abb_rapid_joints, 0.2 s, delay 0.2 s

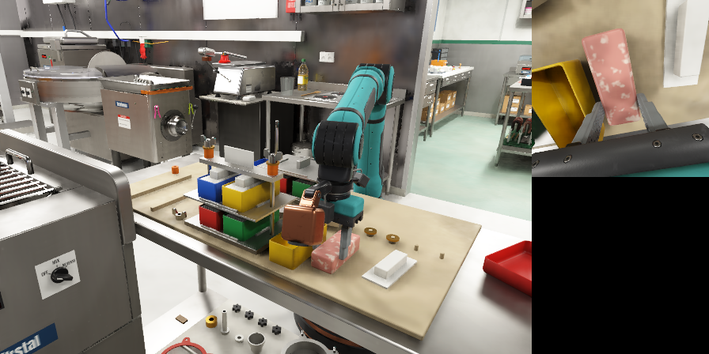R joints 1 20 80 0 80 17, 858 -9 53, 0 0 -100, 30 95 0, 52. Base. Camera 1561 106 465, -88 -32 -34, -35 94 1
MoveAbsJ [0.6,20.0,80.2,0.0,79.6,16.7], vmax, fine, tool0;
g_MoveTo 51.5;
Set_base [0.0,0.0,0.0];

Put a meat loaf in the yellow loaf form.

MoveAbsJ [0.7,19.8,74.0,0.0,86.0,16.6], vmax, fine, tool0;
g_MoveTo 41.6;
